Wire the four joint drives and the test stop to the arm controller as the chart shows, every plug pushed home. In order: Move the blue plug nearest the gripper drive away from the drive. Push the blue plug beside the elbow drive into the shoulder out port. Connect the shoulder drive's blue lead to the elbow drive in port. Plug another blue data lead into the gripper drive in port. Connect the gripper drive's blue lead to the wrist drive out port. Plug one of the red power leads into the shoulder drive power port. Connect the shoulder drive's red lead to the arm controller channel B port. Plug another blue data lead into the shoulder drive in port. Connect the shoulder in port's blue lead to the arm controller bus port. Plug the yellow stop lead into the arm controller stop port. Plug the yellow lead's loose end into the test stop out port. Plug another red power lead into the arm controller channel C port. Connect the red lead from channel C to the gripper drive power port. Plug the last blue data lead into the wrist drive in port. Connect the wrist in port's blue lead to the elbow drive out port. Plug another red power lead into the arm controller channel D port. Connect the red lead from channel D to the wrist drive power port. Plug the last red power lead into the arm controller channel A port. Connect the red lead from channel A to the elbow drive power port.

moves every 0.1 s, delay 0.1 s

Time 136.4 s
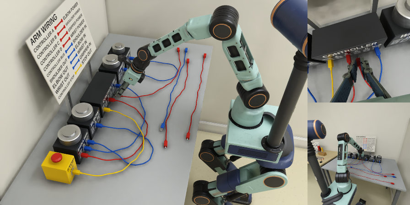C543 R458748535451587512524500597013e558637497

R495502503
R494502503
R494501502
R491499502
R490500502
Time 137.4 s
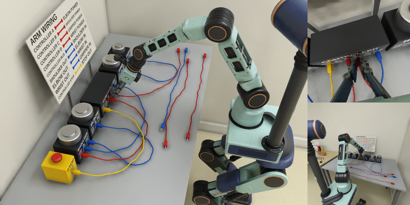C543 R454748536452587511524500597013e554640497

R489502502
R490503502
R492503502
hold
hold
R497501501
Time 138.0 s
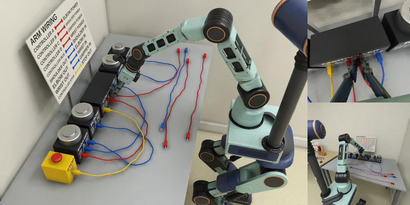C543 R453748537452587511524500597013e553640498

R501500500
R502500500
hold
hold
R501500500500500500512
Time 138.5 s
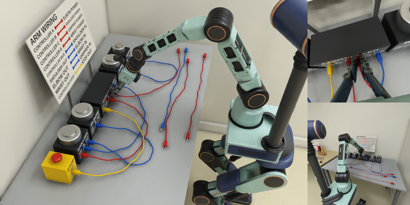C543 R453748537451587512524500597013e554640498

hold
hold
hold
hold
hold
R509491500500505500500
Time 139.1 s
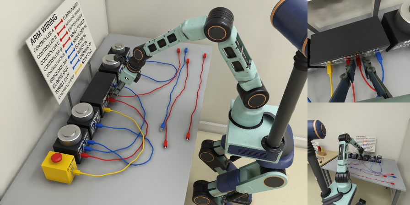C543 R453748537451587512524500597025e554640498

R520482501500510500500
R529477507500513500500
R534479517500514499500
R537484528500515499500
R537489536501515499500
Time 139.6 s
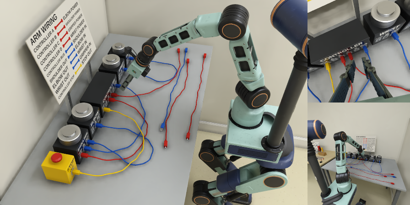C543 R469738543455586522545501589025e568633493

R534496541501515499500
R532499544500515500500
R531501546500515500500e501499502
R530501546500515499500
R528502543501514499500
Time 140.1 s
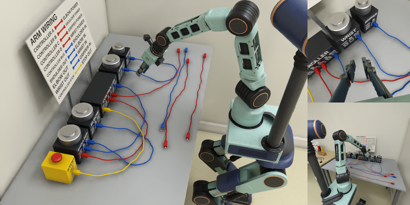C543 R487737566463587534568501573025e572632495

R529502545501514499500
R530501545500515500500
R529501545500515500500
R529502545501515499500
R529502545501514499500
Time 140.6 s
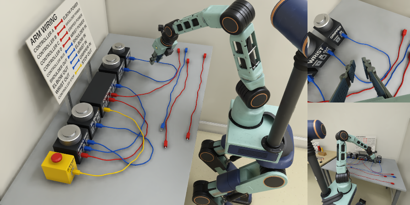C543 R502738588473587542584500555025e569633498

R530502545500514500500
R529501545500515500500
R529502546501515500500
R528503545501514500500
R529505545501514500500
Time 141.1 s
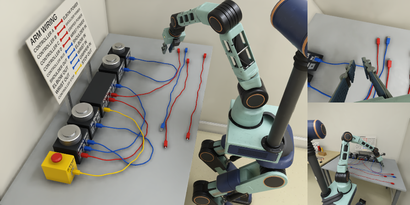C543 R518739612485587547595500530025e560637506

R528508544500515499500
R526510540500515499500e475520522
R522511535501514500500e477520520
R517511527501513500500
R512509519501511500500
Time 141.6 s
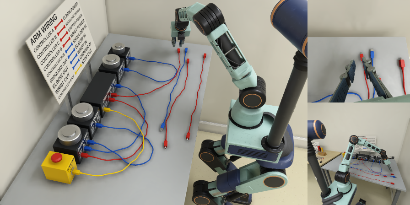C543 R533744635500587549600499501025e546648521

R506505509501506500500
hold
R499500500
hold
hold
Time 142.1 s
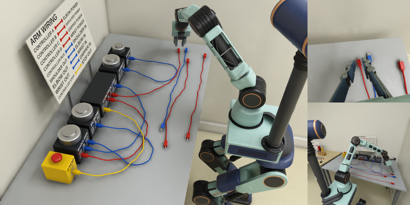C543 R535746637503587550600500496025e544650522

hold
R500510501500498500500
R499520502500497500500
R499522502500497500500
R499517500
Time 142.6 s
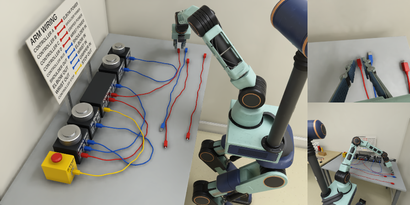C543 R534753638501587550600499499025e544651525

R500510500
R500506500
hold
hold
R500500500500500500475
hold
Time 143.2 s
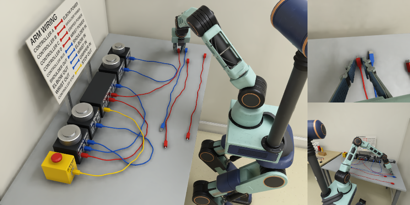C543 R534756638501587550600500499025e544652526

hold
hold
hold
hold
hold
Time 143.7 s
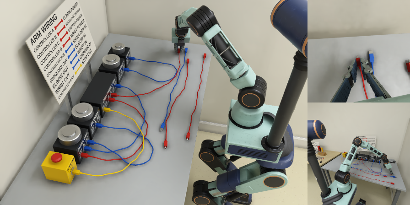C543 R534756638501587550600500499013e544652526

hold
R498491498500494500500
R496482496500487501500
R492475492500484501500
R485472488500482500500
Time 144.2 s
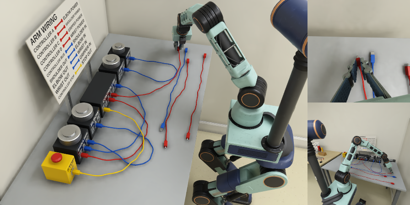C543 R532749636492586550599500515013e552645525

R477474482500482500500
R471478478499482500500
R467485476499482500500
R464490475500481500500
R464496474500481500500
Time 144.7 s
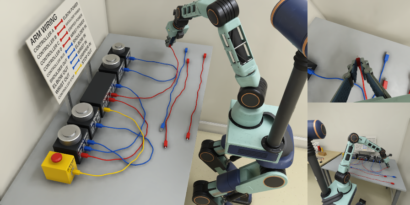C543 R518739626478587545590500545013e561639521

R465498474499482501500
R464500474499482501500
R464501475500482501500
R463503476500481500500
R463505476500481500500
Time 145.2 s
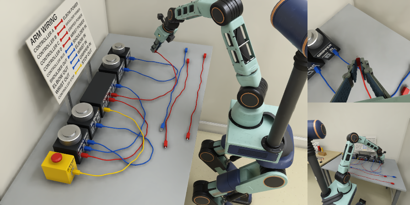C543 R498739612464587535569500572013e564637521

R463509478500481501500
R464511480499482501500e489509510
R467514484499482501500
R471515488500482501500
R481513494500484501500
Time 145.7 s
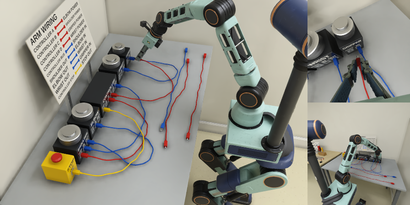C543 R477745602454587518537500593013e558643528

R487511497500486501500
R494506499500492501500
hold
hold
hold
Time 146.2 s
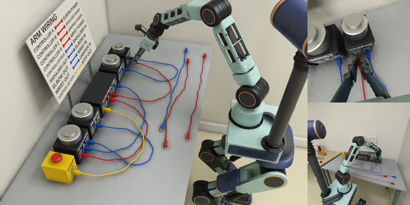C543 R474748601451586512524500597013e557645533

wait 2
R497502502
R494503503
R492502503
R492499502500500500500
R491500502
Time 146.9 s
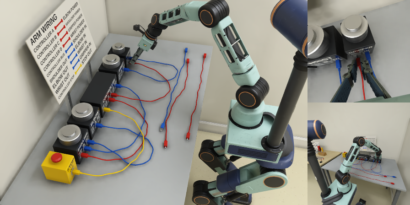C543 R471749602451587512524501597013e555647534

R488501503
hold
R492502502
hold
hold
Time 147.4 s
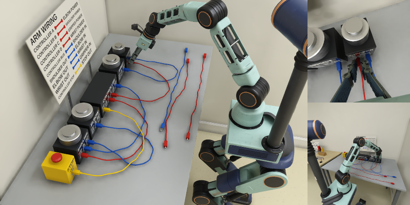C543 R470749602452587511524501597013e554648534

R491502502
R491503502
R491503503
R490504503
hold
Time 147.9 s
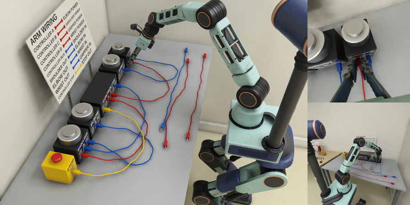C543 R469749603452587511524501597013e553649534

hold
R496503501
R501502500
hold
R501501500
hold
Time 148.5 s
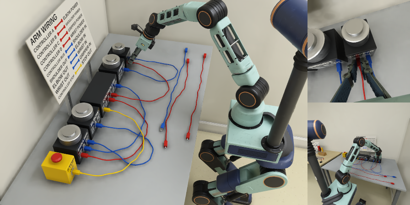C543 R469749602451586512524500597013e554648534

hold
R501501500500500499512
hold
hold
hold
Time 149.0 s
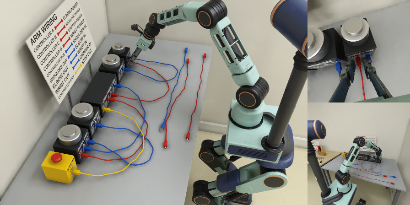C543 R470749602452587512524500597025e554648534

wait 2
R507493499500506500500
R515485498500513500500
R524480499500517500500
R530481503500518500500
R535484508500519500500
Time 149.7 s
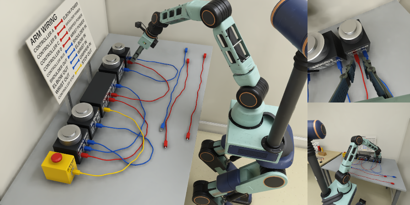C543 R477743602454586521543500590025e559641525

R538487512500519500500
R538492516500519499500
R538495518500519499500
R537499519500519499500
R536500521500519499500
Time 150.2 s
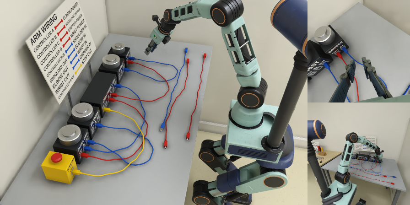C543 R496737608463586535569501572025e564637518

R535502522500519499500
R536503523500519499500
R536503522500519500500e490504497
R536503522500519500500
R535504522500519499500
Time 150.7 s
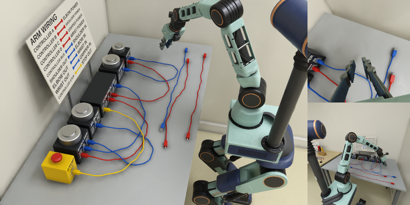C543 R518738621479586546592501540025e561638516

R535505523500519499500
R535507523500519499500
R535509522501519499500
R532510520501519500500
R526510517500518500500
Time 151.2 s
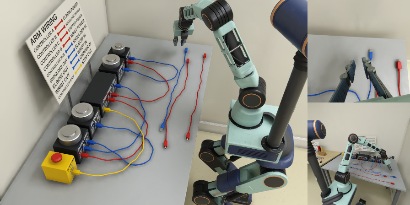C543 R537742632497587550600500505025e553643520

R520510514500517499500
R514509510501514499500
R507505505501508500500
hold
hold
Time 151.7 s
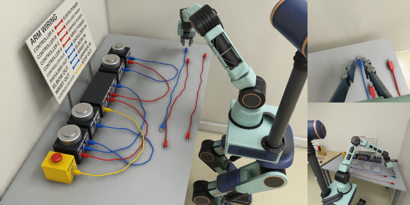C543 R545746638509586549598500482025e545649523

hold
R499510500500501499500
R498520501499501499500
R498522502
R500516501
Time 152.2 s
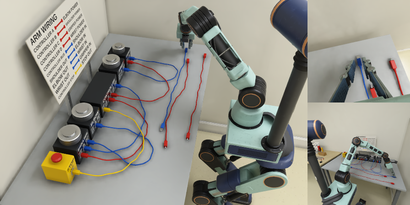C543 R545752638510587549598499481025e543653525

R500511499
R500506500
R500503500
hold
hold
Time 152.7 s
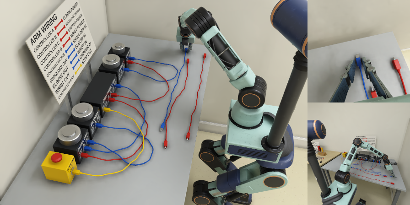C543 R545756638510587549598499481025e542653526

R500499500500500500475
hold
hold
hold
hold
hold
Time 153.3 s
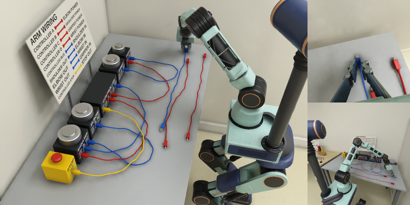C543 R545756638510587549598499481013e542653526

hold
hold
R498491498500494500500
R495480494500487500500
R489471487500483500500
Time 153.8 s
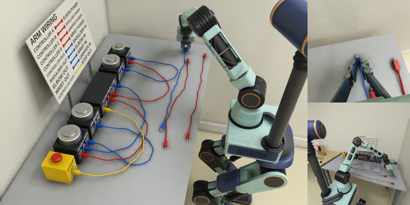C543 R544751637506587550600499490013e547649525

R481469481500482500500
R472473474500482500500
R467480468499481500500
R463487465499481500500
R462493464500481500500
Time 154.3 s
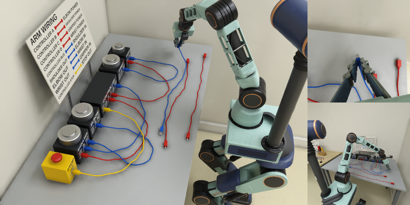C543 R530739624490587549598499522013e559639516

R462498464500481501500
R462500463499481501500
R462500464499481500500
R462500464499481500500e506497494
R462500463499481501500e504498495
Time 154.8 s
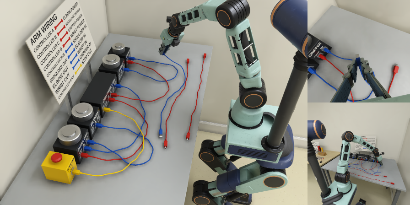C543 R509738605473587542584499555013e567634510

R461501464500481501500e503498498
R461502465500481500500e500499501
R460503465499481500500
R460506467499481501500
R460510470500481501500
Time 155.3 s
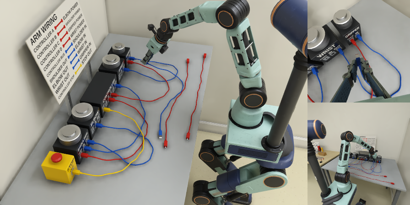C543 R485740584459587528556500583013e566634510

R463514476500481501500
R469517482499482501500
R477515489499483501500
R484512494500486501500
R493507498500492501500
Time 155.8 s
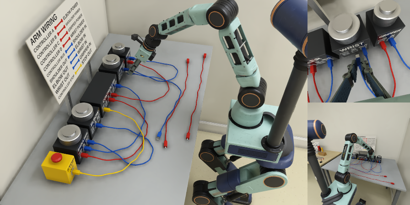C543 R470747576452587515529500596013e560638516

hold
R500500500
R500500500500500500500
R500500501
R498500502
R495501503
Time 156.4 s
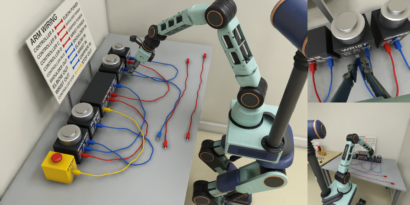C543 R469748576451586512525500597013e559640519

R493502502
R493500502
R492500502
R490500502
R491501502
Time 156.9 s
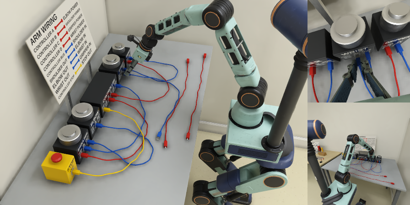C543 R465748577451587512524501597013e555642520

hold
hold
R493502502
R490502502
R488503503
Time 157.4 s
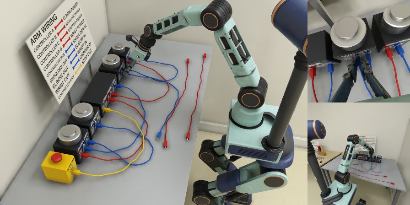C543 R463748577452587512525500597013e554642520

R489503503
R490503502501500501500
hold
hold
R496502501
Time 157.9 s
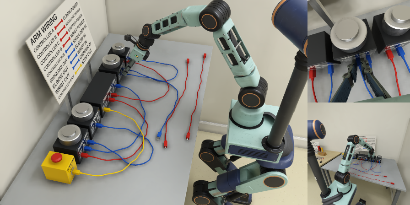C543 R463748577453587512524500597013e553643520

R500501500
R501501500
hold
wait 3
R501501500
hold
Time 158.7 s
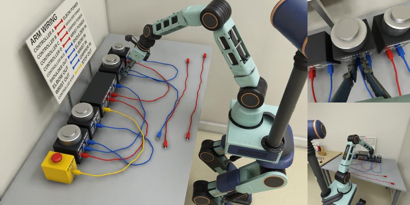C543 R463749577451586512524500597013e555642520

hold
R501501500500500499512
hold
hold
hold
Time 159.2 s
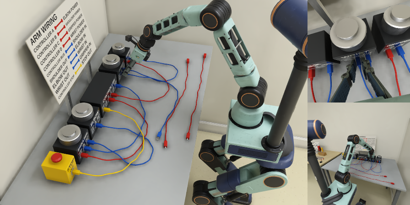C543 R464749577452587512524500597025e555642520

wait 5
R500499500
hold
hold
hold
R508492497500494500500
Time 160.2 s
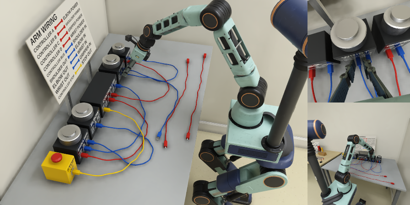C543 R463749577452587512524500597025e555642520

R517483492500487500500
R524477484500484501500
R527479474499482500500
R527484465499481500500
R525489459500481500500
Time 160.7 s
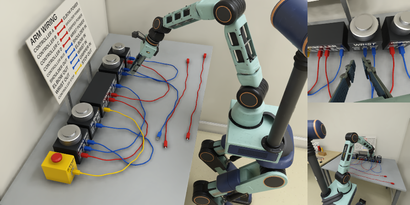C543 R474739568449586500499500600025e566636520

R523494453500481499500
R521498451499481499500
R518501452499481499500
R518502451499481499500
R517502451499481499500
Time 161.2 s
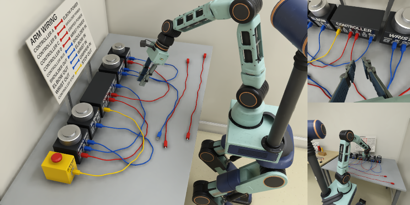C543 R486737540454586481461500592025e580630511

R517502451500481500500
R517502451500481500500
R517502451499481499500
R516503451499481499500
R517504451499481499500
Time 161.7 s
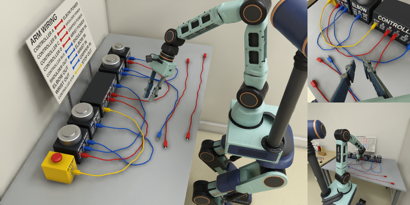C543 R495739513464587466431500572025e586629506

R517506452499481500500
R516508452499481500500
R514510457500482500500
R513512462500482499500
R510511470499483499500
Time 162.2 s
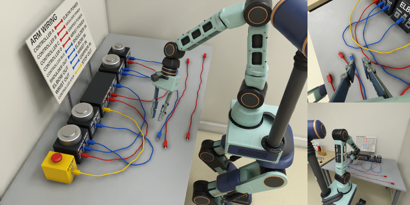C543 R502743490476587456412500547025e587628503

R506509480499486500500
R503506490500492500500
R501502497500497500500
hold
hold
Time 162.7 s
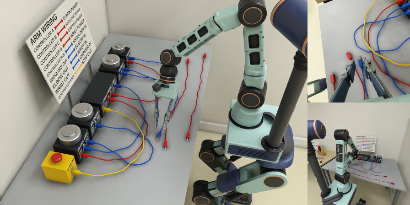C543 R504746482484587453405500532025e582629504

R499510500
R499519500
R499521500499500501500
R500516500
R500510500
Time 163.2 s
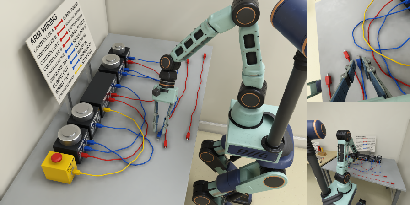C543 R503753482484586452405500532025e577630506

R500506500
hold
hold
hold
R500500501500500500475
hold
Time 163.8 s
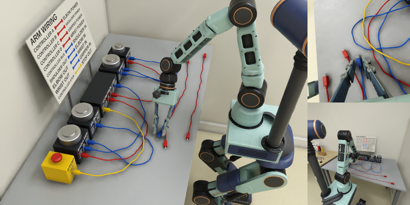C543 R504755482484586452405500532023e575631507

hold
hold
hold
hold
hold
